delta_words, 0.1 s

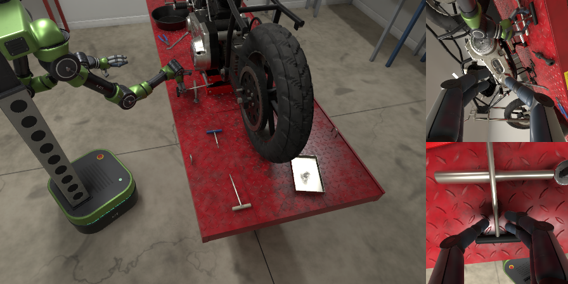R -164 1160 1445, 20 98 5, 18 2 -98, 26, tips 0 -22 145, 12 21 146, -12 21 147. L -493 953 1436, 97 0 25, -14 82 56, 26, tips 0 22 145, 12 -21 146, -12 -21 146. Base. Camera 1906, 2 76 65, 100 -2 0

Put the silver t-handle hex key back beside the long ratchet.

R left 10 up 20 near 2 open 1t500500500i500500500m500500500 L right 0 open 1t500500500i500500500m500500500 B500500500
